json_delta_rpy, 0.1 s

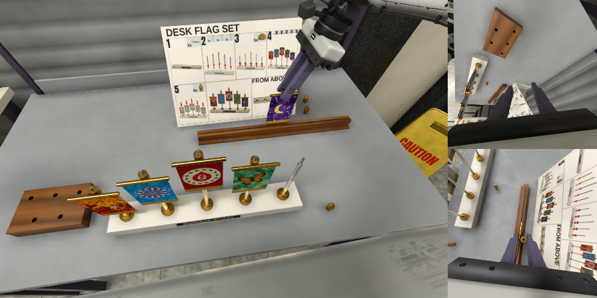R 572 -260 164, 1 34 -94, 100 -4 0, 22. L 462 411 263, 42 -53 -74, 78 62 0, 51. Base. Head -10 55. Camera 141 -12 551, 56 -10 -82, -17 -99 0

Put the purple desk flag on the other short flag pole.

{"right": {"position": {"x": -1.9, "y": 0.4, "z": 8.1}, "grip": 0.00}}
